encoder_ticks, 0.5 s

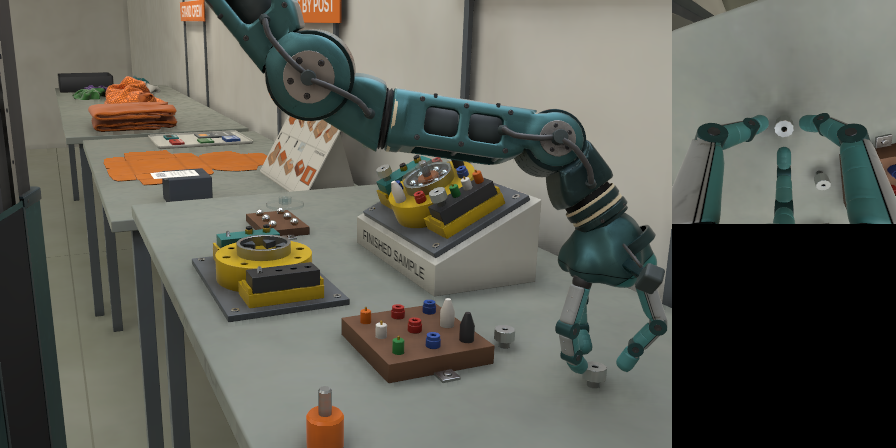R joints 3 31 51 -20 -45 -150, 600 -58 40, 0 0 -100, -91 42 0, 43, tips 0 -30 153, 26 15 152, -26 15 152. Torso joints 845. Base. Camera 294 -811 400, 2 96 -27, 100 -2 0
2087,2397,2626,1826,1531,346,43,0,-30,153,26,15,152,-26,15,152,845,0,0,2048

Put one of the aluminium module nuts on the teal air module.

2086,2411,2560,1805,1582,375,30,0,-22,153,20,12,152,-20,12,152,845,0,0,2048
